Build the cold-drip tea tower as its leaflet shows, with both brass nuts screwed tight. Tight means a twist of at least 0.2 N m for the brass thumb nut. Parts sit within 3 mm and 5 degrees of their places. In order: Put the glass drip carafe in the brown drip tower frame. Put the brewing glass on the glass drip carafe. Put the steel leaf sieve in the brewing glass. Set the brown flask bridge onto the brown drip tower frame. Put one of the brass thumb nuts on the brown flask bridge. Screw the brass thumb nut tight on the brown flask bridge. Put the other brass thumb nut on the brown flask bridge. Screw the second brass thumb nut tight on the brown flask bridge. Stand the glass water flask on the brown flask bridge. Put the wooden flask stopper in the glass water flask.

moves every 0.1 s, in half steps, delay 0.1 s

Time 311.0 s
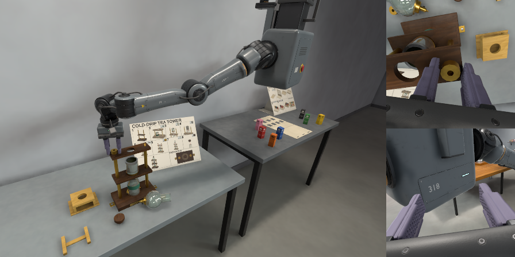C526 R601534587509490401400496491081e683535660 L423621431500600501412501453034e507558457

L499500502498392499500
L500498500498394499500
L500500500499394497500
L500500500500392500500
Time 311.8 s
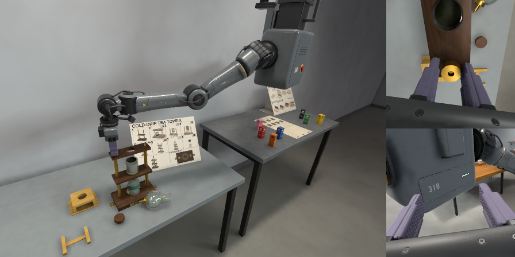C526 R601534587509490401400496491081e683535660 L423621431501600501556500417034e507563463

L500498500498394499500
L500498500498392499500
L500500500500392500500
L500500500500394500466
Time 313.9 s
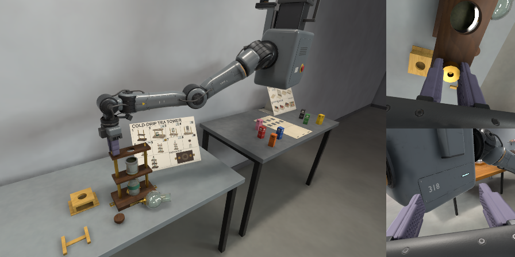C526 R601534587509490401400496491081e683535660 L423621431501600500558499419024e506563464

L498500499500608500500
L498500499500608500500
L498500499500606500500
L497500501500606500500
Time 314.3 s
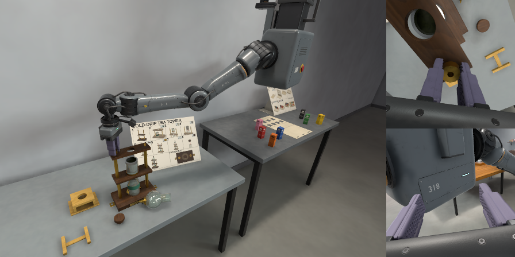C526 R601534587509490401400496491081e683535660 L423621431500600499469499405024e508564461

L497500501500608500500
L497500501500606500500
L497500501500606500500
L497500501500608500500
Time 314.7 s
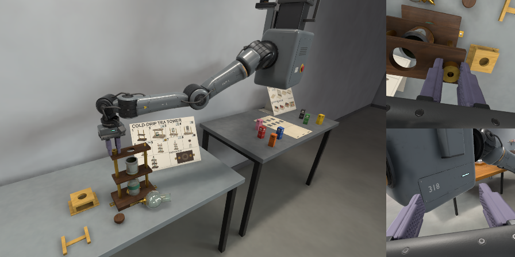C526 R601534587509490401400496491081e683535660 L423621430500600499414499449024e508562458

L499500502502608501500
L499500502500606500500
L499500504500606500500
L499500504500608500500
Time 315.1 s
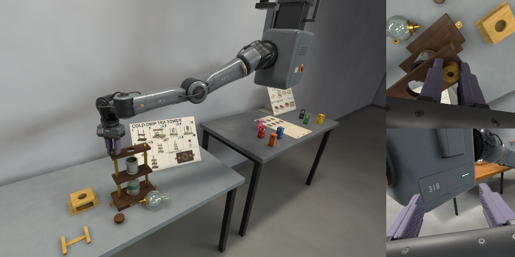C526 R601534587509490401400496491081e683535660 L423621430499600500405499530024e505554453

L499500502500608500500e489472494
L499500502501606498500
L501500503501606498510
L501500503500608500500
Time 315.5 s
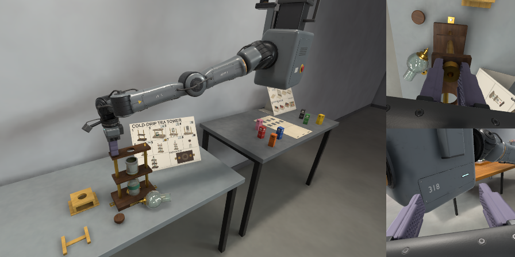C526 R601534587509490401400496491081e683535660 L423621431500600500467499594024e503545452

L501500503500600500500
L501500503501562498500
L501500503501512498500
L500498500500456500500e504510499
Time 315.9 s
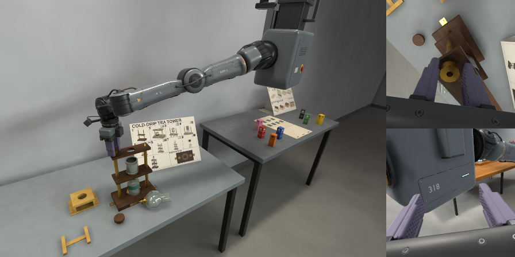C526 R601534587509490401400496491081e683535660 L423621431501600501513499599034e502543452

L499498497500412500500
L501502498500394500500
L500500500498392499500
L500500500499392497500e507522505
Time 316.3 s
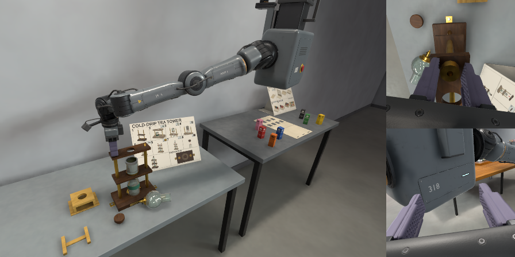C526 R601534587509490401400496491081e683535660 L423621431500600501442500582034e503546452

L499500502501392498500
L500502500500392500500
L500500500498392499500
L500500500499392497500e512536515
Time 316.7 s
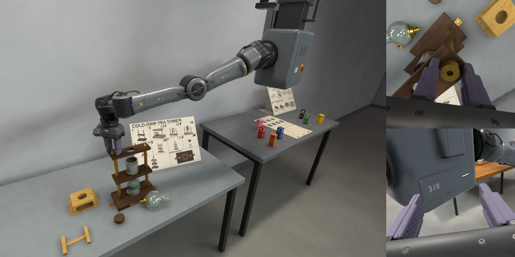C526 R601534587509490401400496491081e683535660 L423621431500600501401500512034e505552453

L500500500500392500500
L500500500500392500500
L500502500499392497500
L499500502499394497500
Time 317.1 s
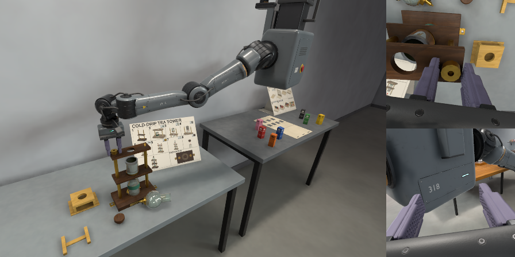C526 R601534587509490401400496491081e683535660 L423621431500600501418501442034e507559457

L500500500498394499500
L500500500500392500500
L500500500500392500500
L500500500498394499500
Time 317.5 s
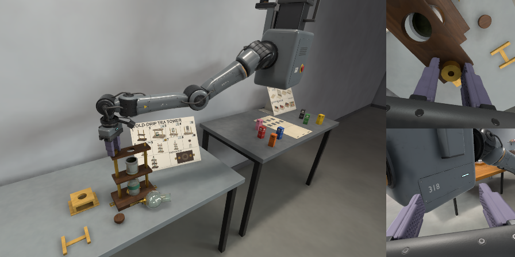C526 R601534587509490401400496491081e683535660 L423621431500600501499501400034e508564462

L500500500499394497500
L499500502499394497500
L498500499498394499500
L500500500500394500500
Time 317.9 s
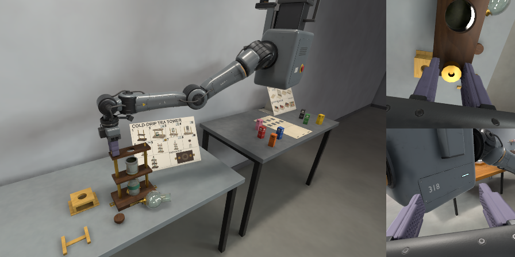C526 R601534587509490401400496491081e683535660 L423621431500600501573500431034e506563464

L502500501500392500500
L500498500499392497500
L498500499499394497466
L498498499498394499500
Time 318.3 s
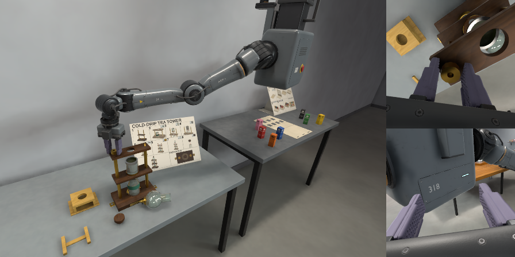C526 R601534587509490401400496491081e683535660 L423621431500600501600500498034e504559466

L500500500500400500500
L502500501500440500500
L500500500498480499500
hold
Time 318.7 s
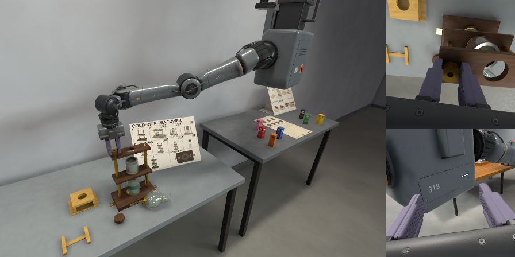C526 R601534587509490401400496491081e683535660 L423621431500600501584500554026e500552467

hold
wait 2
L500500500500546500500
L502500501500592500500
L503500499500608500500
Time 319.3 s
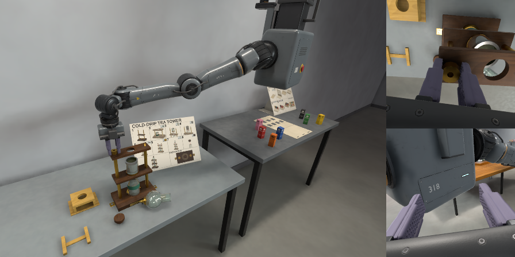C526 R601534587509490401400496491081e683535660 L423621431500600500595500532026e501556467

L501500498501608498500
L501500498500608500500
L501500498500608500500
L501500498500606500500
